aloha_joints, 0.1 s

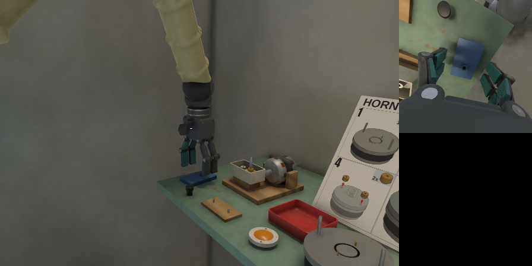R joints 139 -5 23 102 -18 -40 32, 717 11 45, 1 0 -100, -4 100 0, 84. Torso joints 505. Camera 204 -656 367, 59 76 -26, 79 -61 0
[2.431, -0.080, 0.393, 1.779, -0.316, -0.691, 0.559, 0.75, 0.505]

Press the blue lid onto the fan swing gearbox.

[2.419, -0.086, 0.390, 1.778, -0.315, -0.679, 0.562, 0.75, 0.505]
